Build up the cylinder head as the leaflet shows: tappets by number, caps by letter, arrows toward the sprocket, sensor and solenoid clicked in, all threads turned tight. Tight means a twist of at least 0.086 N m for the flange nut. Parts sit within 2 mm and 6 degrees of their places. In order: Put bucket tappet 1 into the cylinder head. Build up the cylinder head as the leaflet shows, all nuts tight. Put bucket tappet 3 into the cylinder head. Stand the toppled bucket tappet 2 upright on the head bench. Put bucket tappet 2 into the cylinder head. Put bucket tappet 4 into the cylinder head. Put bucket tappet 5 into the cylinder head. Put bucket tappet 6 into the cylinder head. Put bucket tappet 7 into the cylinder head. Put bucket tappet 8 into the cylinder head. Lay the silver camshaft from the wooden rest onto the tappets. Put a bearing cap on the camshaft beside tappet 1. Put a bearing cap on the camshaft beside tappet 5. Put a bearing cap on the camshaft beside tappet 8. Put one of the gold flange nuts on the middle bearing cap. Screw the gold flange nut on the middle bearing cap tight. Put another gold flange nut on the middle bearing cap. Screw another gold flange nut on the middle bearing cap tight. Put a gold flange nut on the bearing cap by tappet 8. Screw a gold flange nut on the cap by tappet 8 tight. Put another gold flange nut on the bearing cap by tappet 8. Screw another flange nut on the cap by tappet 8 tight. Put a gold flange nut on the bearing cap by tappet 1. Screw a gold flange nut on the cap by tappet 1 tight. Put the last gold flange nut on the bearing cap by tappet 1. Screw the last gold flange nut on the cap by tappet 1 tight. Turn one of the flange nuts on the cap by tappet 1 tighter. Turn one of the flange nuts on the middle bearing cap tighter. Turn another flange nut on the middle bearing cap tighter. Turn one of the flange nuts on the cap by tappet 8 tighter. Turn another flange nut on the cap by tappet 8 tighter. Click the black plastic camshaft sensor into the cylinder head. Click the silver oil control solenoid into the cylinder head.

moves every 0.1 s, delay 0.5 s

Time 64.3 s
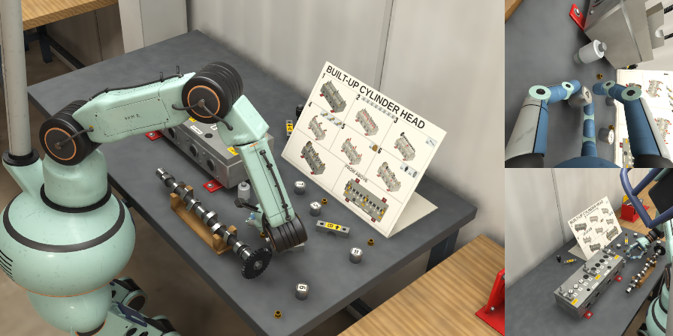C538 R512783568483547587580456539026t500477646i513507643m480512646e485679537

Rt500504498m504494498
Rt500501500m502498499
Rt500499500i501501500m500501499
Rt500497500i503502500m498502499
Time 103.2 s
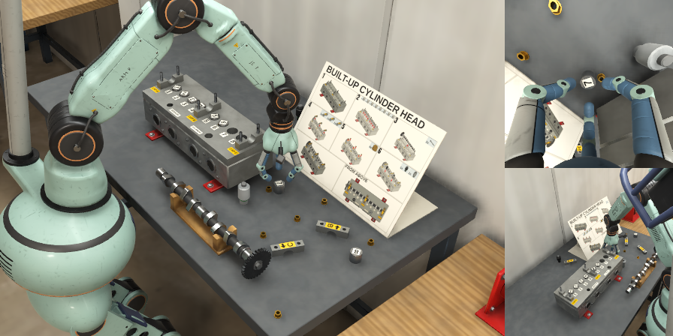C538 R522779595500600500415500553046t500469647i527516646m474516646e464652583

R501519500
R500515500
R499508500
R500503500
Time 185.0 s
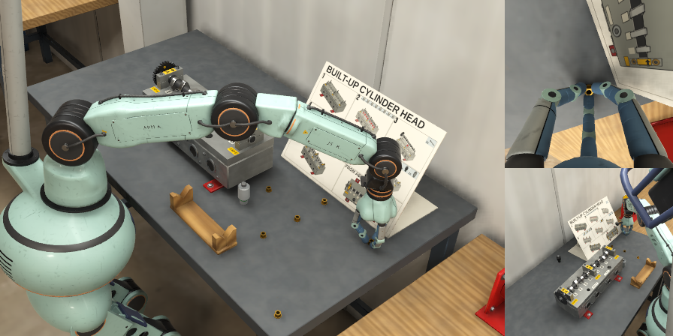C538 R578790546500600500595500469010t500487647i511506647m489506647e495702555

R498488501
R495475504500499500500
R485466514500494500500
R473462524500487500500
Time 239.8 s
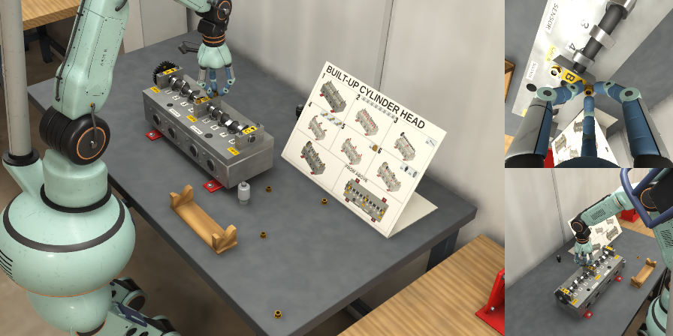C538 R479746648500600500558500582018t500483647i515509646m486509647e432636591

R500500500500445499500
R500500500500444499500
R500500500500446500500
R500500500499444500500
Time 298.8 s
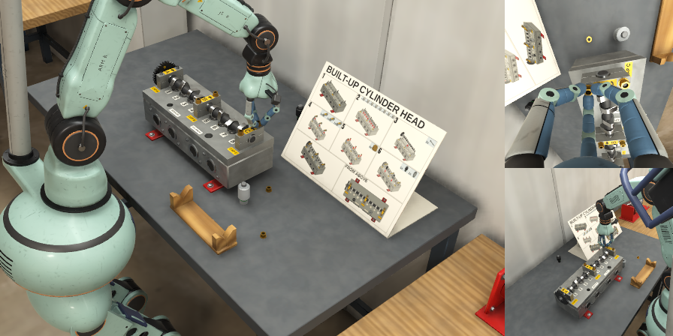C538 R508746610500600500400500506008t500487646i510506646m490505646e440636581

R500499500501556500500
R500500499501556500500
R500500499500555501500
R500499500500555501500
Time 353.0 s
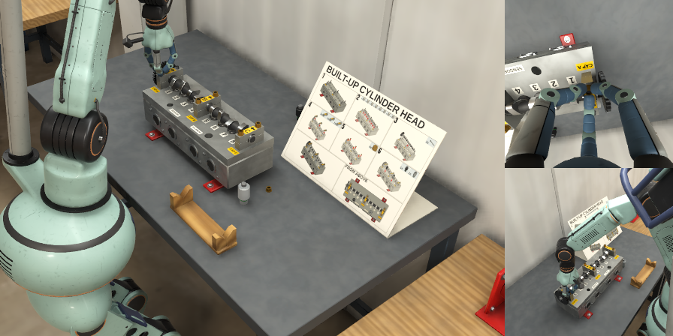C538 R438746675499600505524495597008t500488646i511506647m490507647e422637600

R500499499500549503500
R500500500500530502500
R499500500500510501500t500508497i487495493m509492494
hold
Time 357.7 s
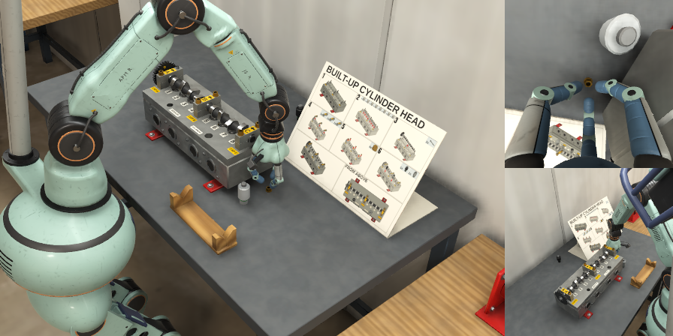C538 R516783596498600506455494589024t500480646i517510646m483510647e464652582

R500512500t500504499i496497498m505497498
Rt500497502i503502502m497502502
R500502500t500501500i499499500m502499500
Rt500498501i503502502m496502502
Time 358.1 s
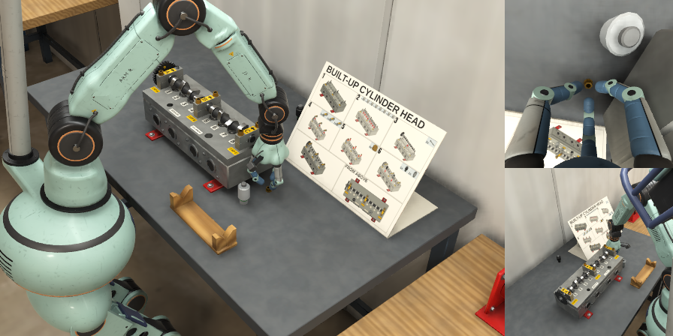C538 R516786596498600506455494589020t500482646i516509645m485509646e466653582

Rt500504500i498499501m503498501
Rt500503501
Rt500504500i497498500
Rt500504500i496498500m505497499
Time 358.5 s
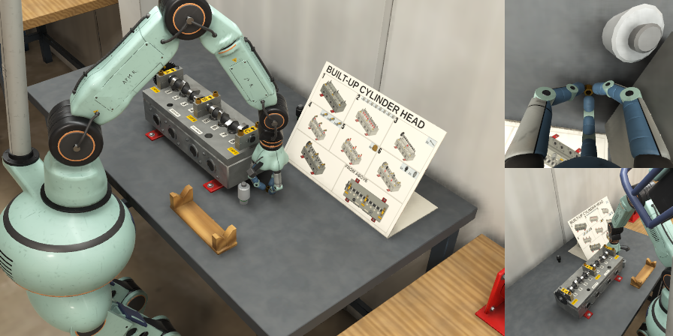C538 R516789596498600506455494589016t500483646i514508645m487508646e468655583

Rt500505500i496498500m505497500
Rt500501500i498499499m503498499
Rt500503498i494497496m507496496
Rt500505496i492495494m509495493
Ri492496495m508495494
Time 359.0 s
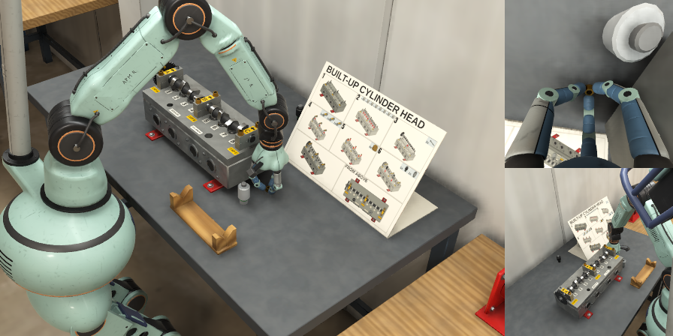C538 R516789596498600506455494589011t500487646i513507647m489507647e468655583

Ri493497496m507496495
Ri493497497m507496497
hold
hold
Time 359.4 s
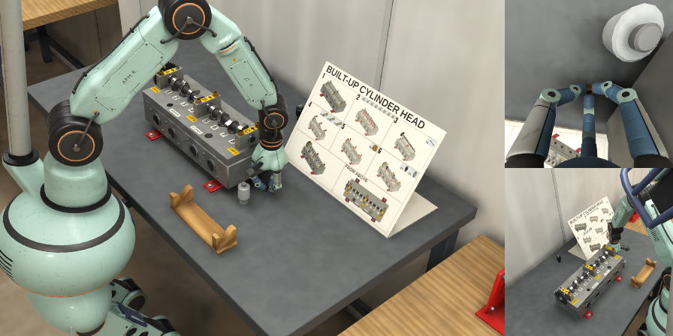C538 R516789596498600506455494589009t500487647i512507646m490506647e468655583

R500487500
R500473500
R499458500
R499446501
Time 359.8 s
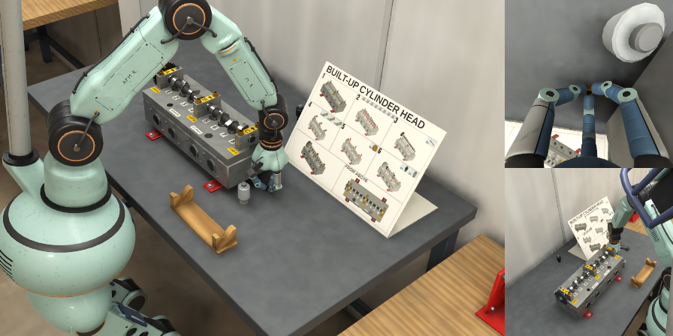C538 R516789596498600506455494589009t500487646i512506646m490506646e468655583

R497440503
R495440507
R491441513500498501500
R486443518500495501500
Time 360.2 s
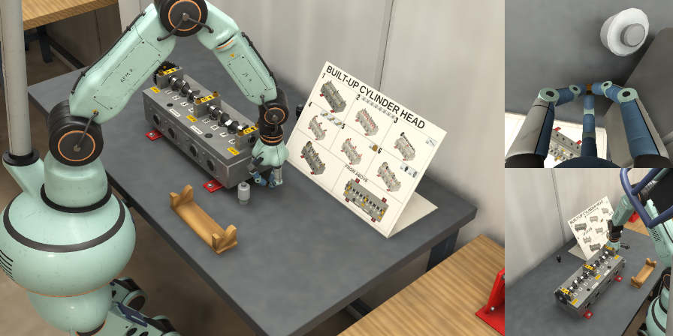C538 R516781596498600506455494589009t500487646i512506646m490506647e461649581

R482445525500492500500
R477450530500488501500
R474457536500484501500
R471463541500481501500
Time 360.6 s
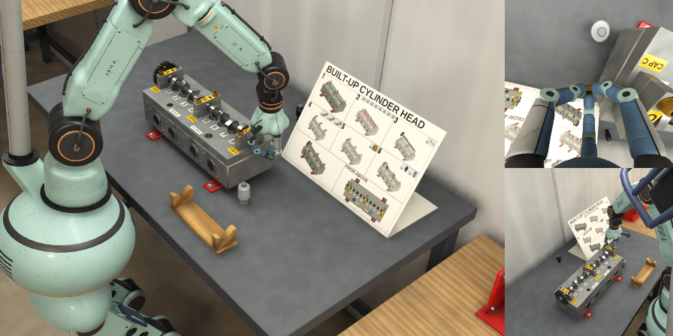C538 R514755598499600506455494589009t500487646i512506646m490506647e446638578

R467469545500477501500
R465475548500474501500t500505498m507495495
R464481549501472501500
R464487550501471501500
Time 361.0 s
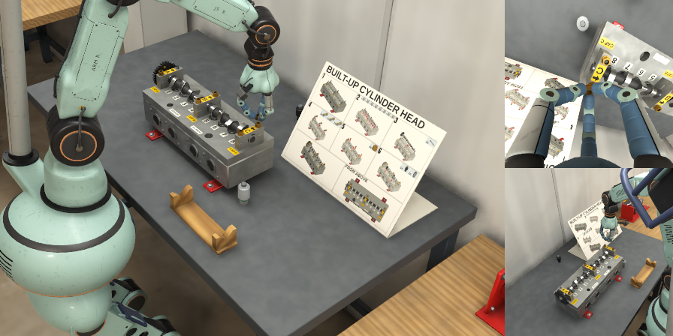C538 R505732609498600505443495582009t500487646i512506646m490506647e432632577

R464492550501471501500
R463496551500470501500
R462500552500470501500
R462505552501471501500
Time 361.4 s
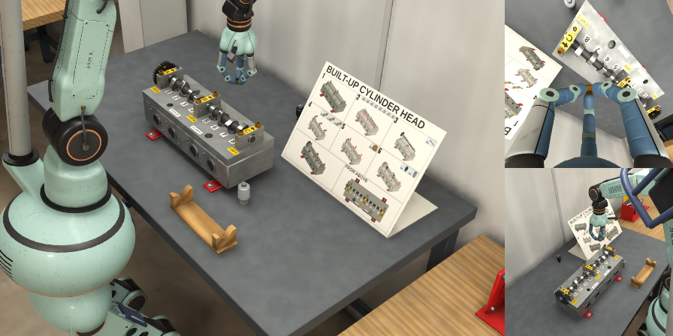C538 R491719629496600503417495556009t500487646i512506646m490506646e425630578

R463509551501474501500
R463512551501476501500
R463519550501480501500
R466526546501485501500
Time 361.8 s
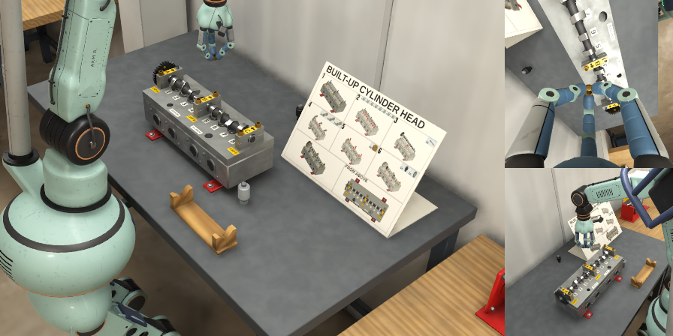C538 R475716650495600501401495515009t500487646i512506646m490505646e426632585

R476537533501492500500
R487546519m506496497
R495541507
R498529502501500501500
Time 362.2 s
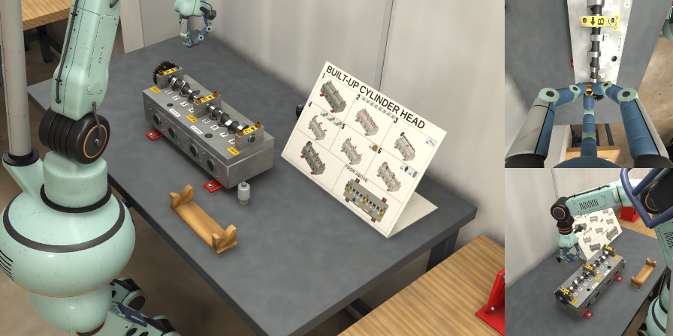C538 R459720672494600499403494477009t500487646i512506646m490505646e427637598

R499515500
hold
hold
hold
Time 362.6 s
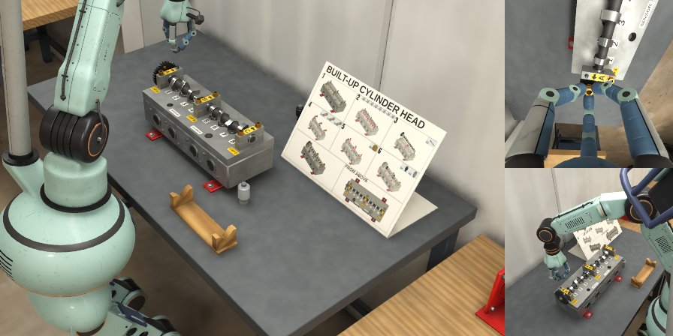C538 R450736684495600498406494468009t500487646i512506646m490505646e427643608

R501505501
R501509502500499500500
R500510502
R500508501
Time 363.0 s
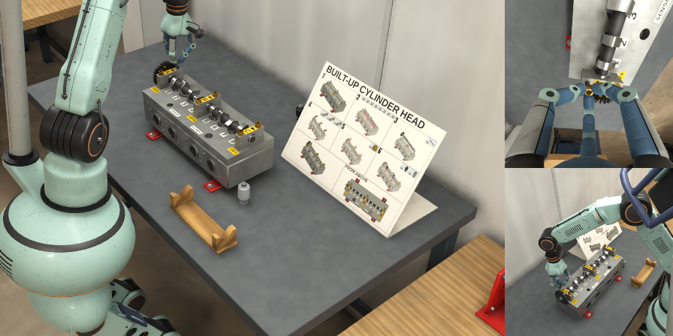C538 R449742684494600499406494467009t500487646i512506646m490506646e428643609

hold
hold
R500500500499523500500t500506497i492495495m508494495
R500499499499546499500t500507497i491494495m509494495
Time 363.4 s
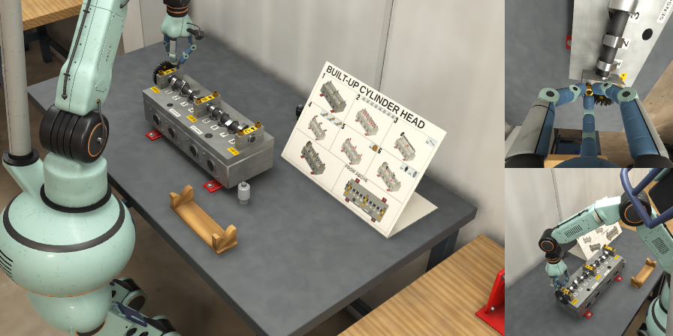C538 R449744685494600499406494467009t500487646i512506646m490506646e428644611

R500499499499554500500i490495495m509493495
R500500500499554500500
R500500500499555501500t500508496
R500500500498555501500
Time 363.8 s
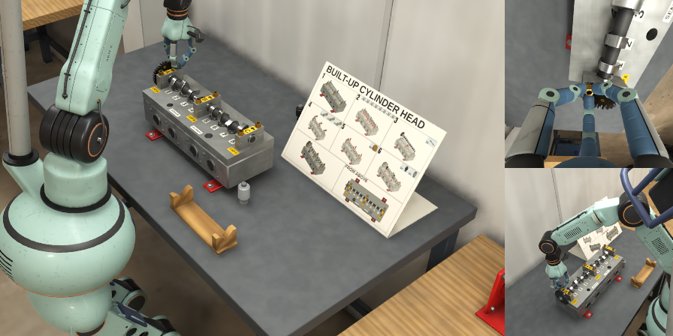C538 R449745685494600499404494471009t500488646i512506646m490506646e429645611

R500500500497555502500
R500500500497555502500
R500500500498555502500
R499500500498555502500
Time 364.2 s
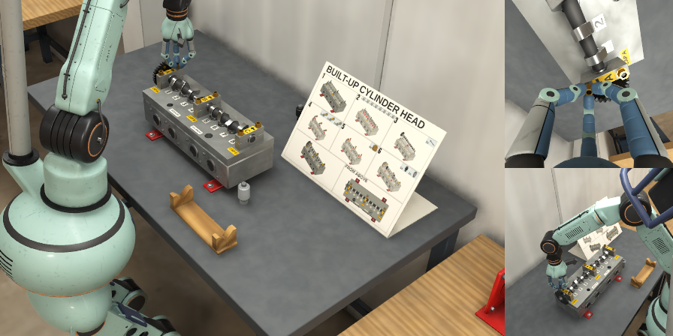C538 R450745685495600502413495550008t500488646i512506646m490505646e428643609

R499500500497556502500
R499500500497556502500
R499500500497555501500
R499500500497554501500
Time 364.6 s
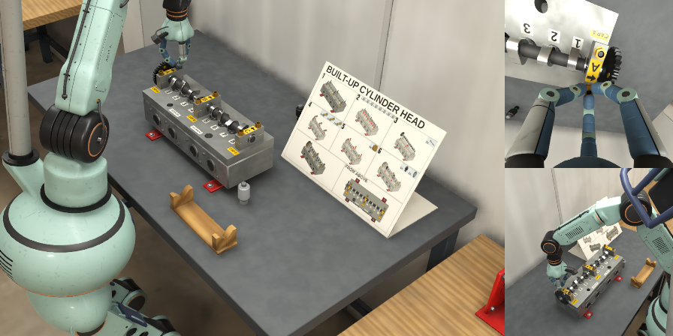C538 R450745685495600502478497598008t500488646i512506646m490505646e428643609

R499500501498555502500
R500500501498555502500
R500500501498554502500
R500500501498554501500
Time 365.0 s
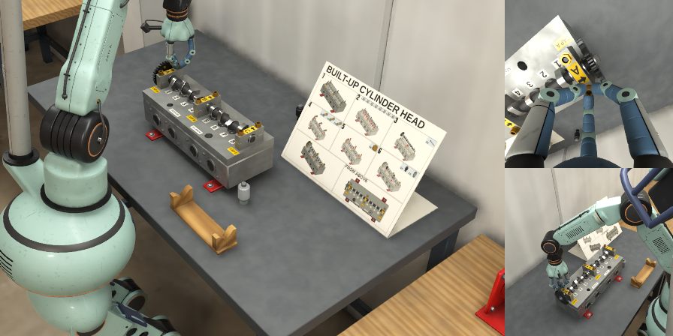C538 R450745684495600502559501581008t500488646i511506646m490505646e428643609

R500500501497555501500
R500500501498554502500
R500500501498555502500
R500500501498554501500t500506497i493497497m508495496
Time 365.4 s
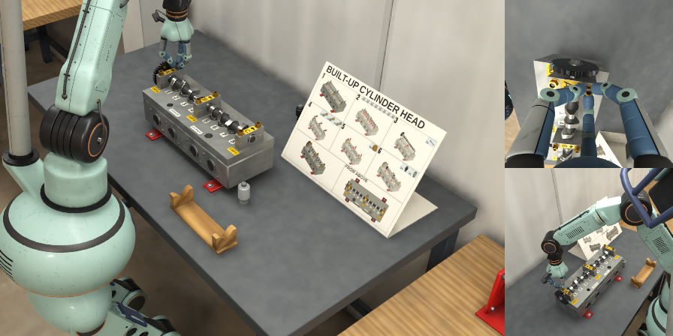C538 R450746684495600502599505511008t500488646i511506646m490505646e428644609

R500500501497555501500t500502499i498499499m503498499
R500499501498547501500t500499500i501500500m499500500
R500498501500508500500t500497500i503501500m497501500
R500497500502467499500t500497500
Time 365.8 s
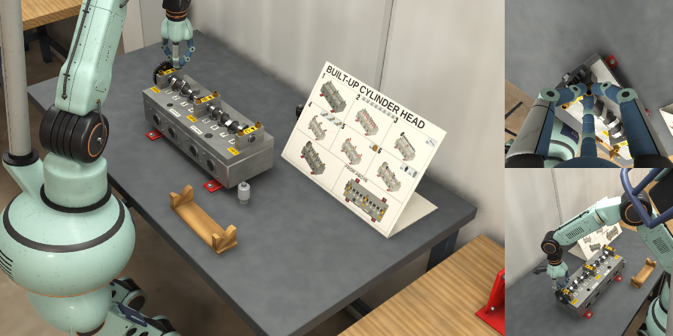C538 R449746684495600502575505434008t500488646i511506646m490505647e428643609

R500497500502448499500
R500498500502445499500i500501500
R500499500503444499500m498501500
R500500500503444498500i500501500
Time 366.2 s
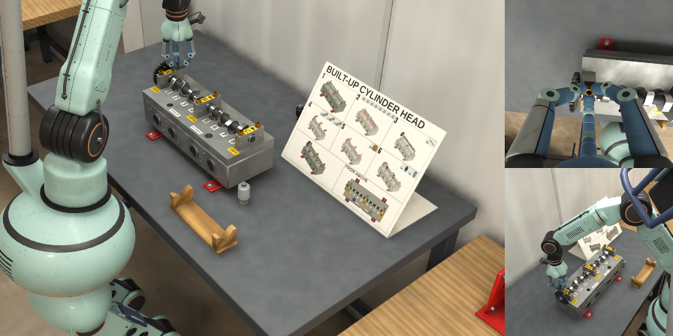C538 R449745685495600502515503401011t500487646i512507646m488507647e428643609

R501500500503445498500t500499500
R500500500502446499500m500501500
R500500500502444499500i501500501m500501500
R500500500503445498500t500499501
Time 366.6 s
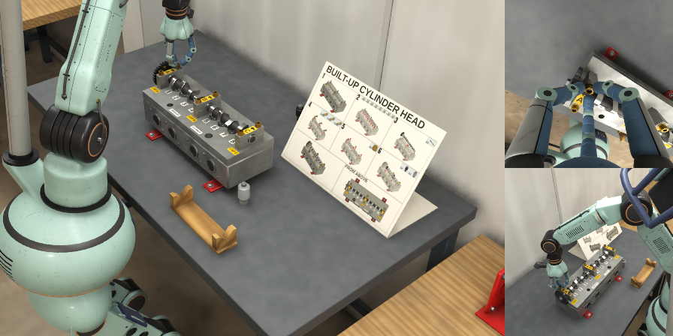C538 R449744685495600502579505438015t500484646i514507646m487507647e428643609

R500500500503445498500
R500500500502444498500
R500500500502445499500
R500500500503445499500
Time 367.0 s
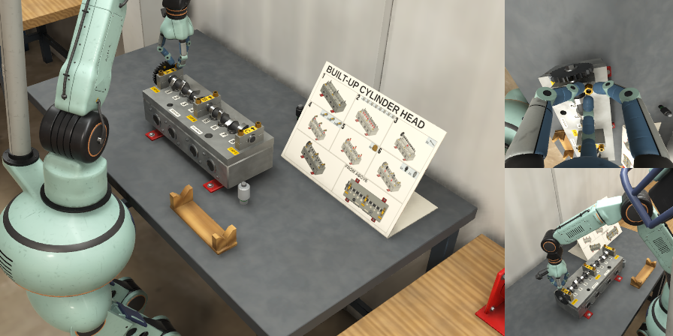C538 R449744685495600502596504528017t500483646i514508646m485508647e428643609

R500500500503445498500
R500500500502444498500
R500500500502444498500
R500500500503444499500
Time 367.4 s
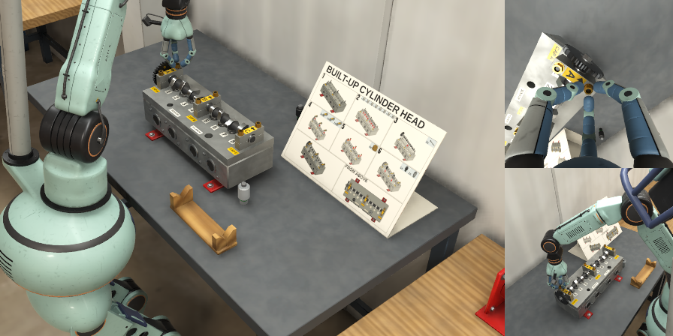C538 R449744685495600502552501585018t500483647i515508647m485508647e428643609

R500500500503446499500
R500500500502446498500
R500500500502446498500
R500500500503445498500
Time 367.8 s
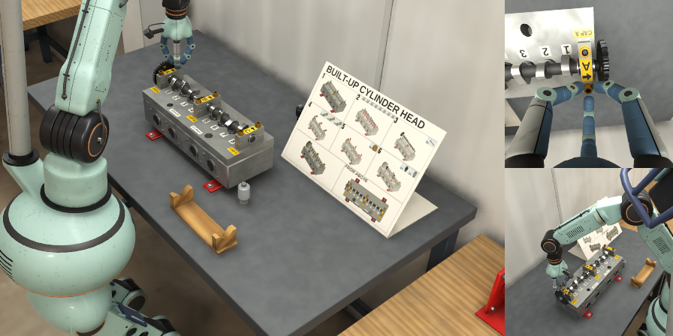C538 R449744685495600502470497595018t500483647i515508647m485508647e428643609

R500501500503445498500
R500502500502445498500t500506500i495497500m505497500
R500503500502444499500
R500503500503449499500t500506500i495497500m505497500
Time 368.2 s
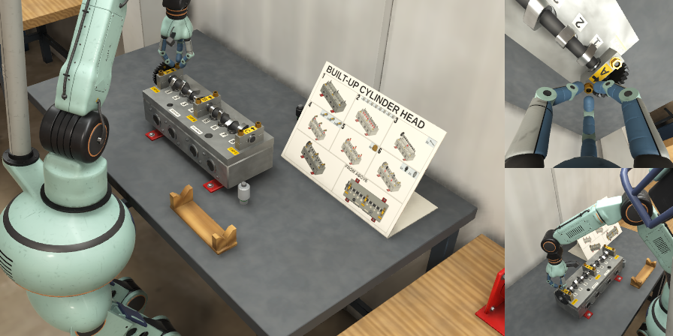C538 R449744685495600502409495541018t500483647i515508647m485508647e428643609

R500502500502469499500t500501499i499500499m506497499
Rt500504498i494497497m505497497
Rt500507496i490494494m509496494
R500500500500500500500
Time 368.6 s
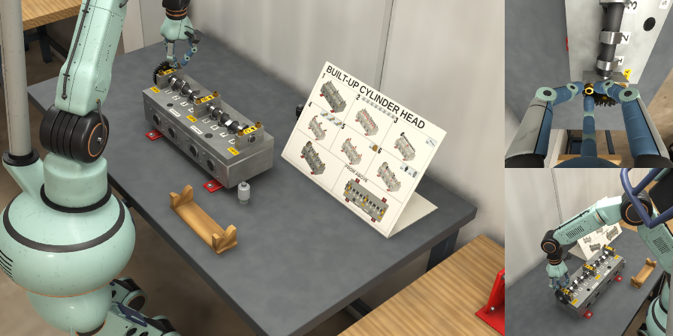C538 R449745685495600502409497459014t500485647i513507647m487507647e428644609

R500500500i491494495
R500500500500504500500
R500500500499523501500m508497496
R500500500498544501500i492494495
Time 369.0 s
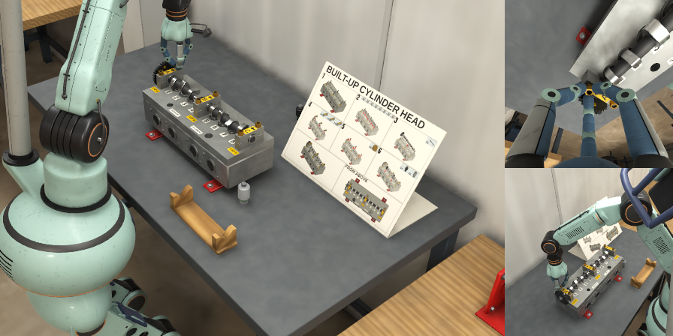C538 R449746685495600502431498428009t500488647i511507647m489505647e428643609

R500500500497553501500
R500500500497555502500t500507497i489494494m509494495
R500500500498554502500t500508496i488494493m510493494
R500500500498554501500t500509496i487494493
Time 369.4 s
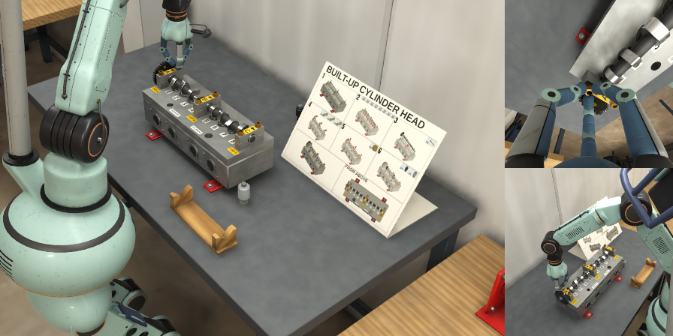C538 R449746685495600502421497439009t500488646i511506647m490506646e428644609

R500500500497554501500
R500500500497555502500
R499500500498554502500
R499500500498553502500
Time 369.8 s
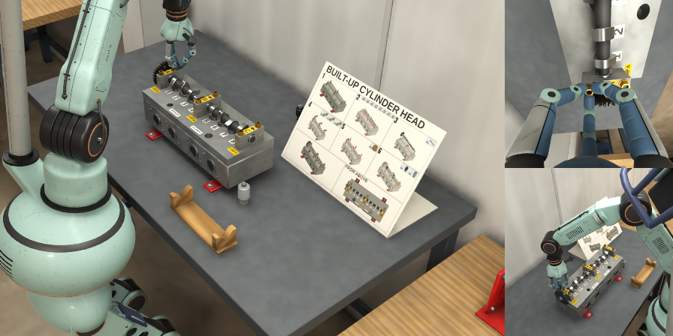C538 R450746685495600502401495516008t500488646i512506647m490506646e428644609

R500500500498555502500
R500500500497555502500
R499500501497554502500
R500500501498554501500
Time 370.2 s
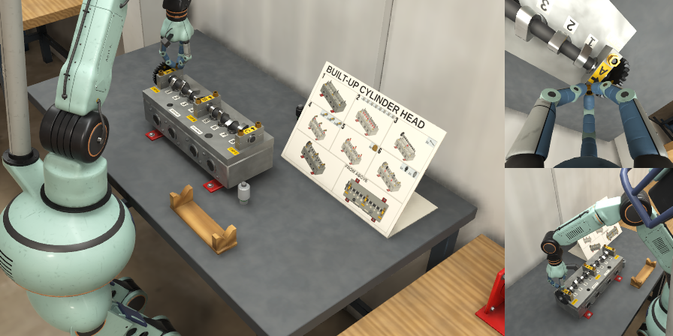C538 R450746685495600502446496584008t500488646i511506647m490506646e428644609

R500500500498554501500
R499500501498554502500
R500500501498554502500
R500500501497554502500
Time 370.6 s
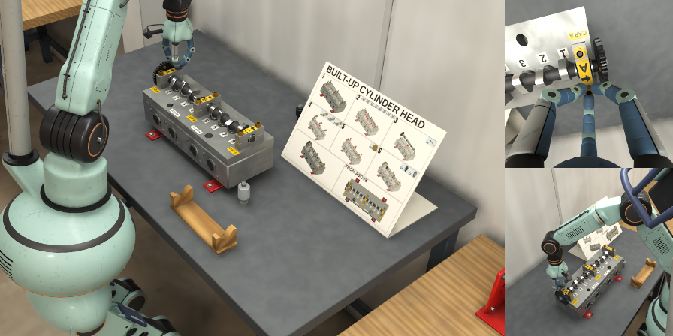C538 R450746685495600502536500593008t500488647i511506647m490505646e428644610

R500500501497554502500
R500500501498554501500
R500500500498555501500
R500500501498554501500
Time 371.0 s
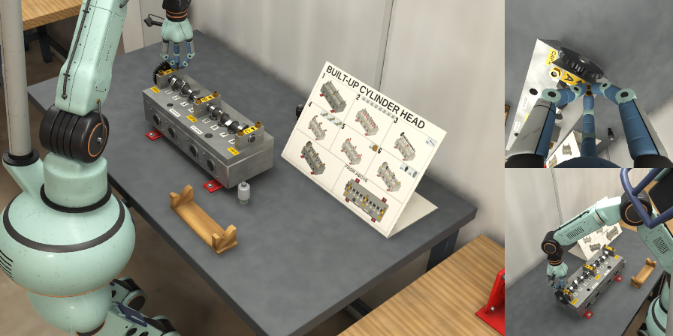C538 R450746684495600502589503546008t500488647i511506647m489505646e428643609

R500500501497554502500
R500500501498554502500t500507497i492495496m508496496
R500500500498554501500t500502499i497498499m503498499
R500499500498547501500t500498500i501500500m499500500
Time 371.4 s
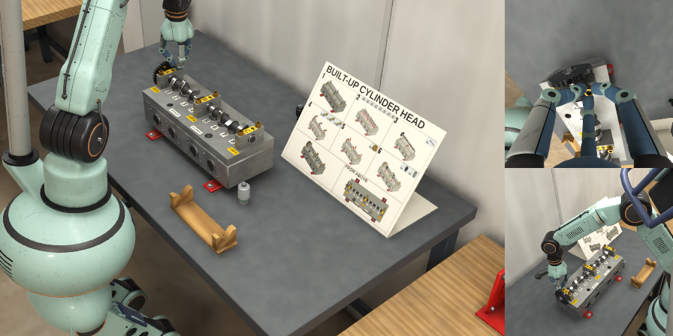C538 R449746684495600502594505466008t500488647i511506647m489506646e428644609

R500498500499508500500t500496500i503501500m497501500
R500497500501467499500t500496500i503502500m497501500
R500497500502449499500
R500498500503445499500i502501500m499501500
